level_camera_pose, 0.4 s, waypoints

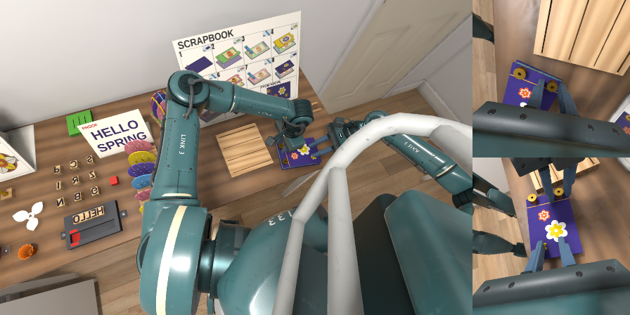R 307 701 309, -62 78 -12, -19 -1 98, 28. L 192 703 323, 0 100 0, -37 0 93, 28. Base. Camera 1596, 4 93 36, 100 -4 0
R577675327438578488481499598028 L548676331500600500463500593028 B500500500

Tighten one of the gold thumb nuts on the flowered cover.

R577677327439578488481500598028 L548676331501600499403501525028
